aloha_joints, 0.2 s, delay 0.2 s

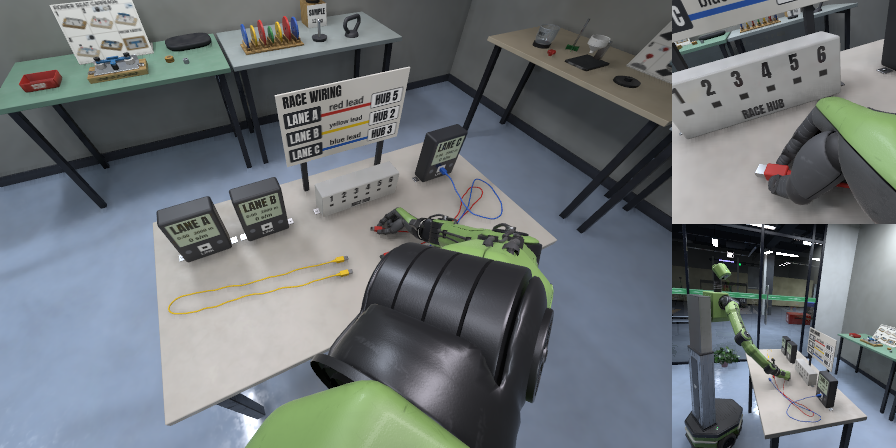R joints -25 51 48 26 118, 306 -610 13, 61 37 -70, 52 -85 0, 3, tips 16 33 124, 16 58 125, 6 43 73, -10 41 64. Torso joints 805. Base. Head -54 52. Camera 94 -62 754, 36 -50 -78, -81 -58 0
[-0.429, 0.888, 0.833, 0.452, 2.056, 0.03, 0.016, 0.033, 0.124, 0.016, 0.058, 0.125, 0.006, 0.043, 0.073, -0.010, 0.041, 0.064, 0.805, 0.000, 0.000, 0.000, -0.948, 0.901]

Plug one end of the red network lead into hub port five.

[-0.613, 1.062, 1.069, 0.239, 2.291, 0.00, 0.016, 0.045, 0.120, 0.018, 0.046, 0.121, 0.006, 0.043, 0.069, -0.010, 0.041, 0.060, 0.805, 0.000, 0.000, 0.000, -0.948, 0.901]
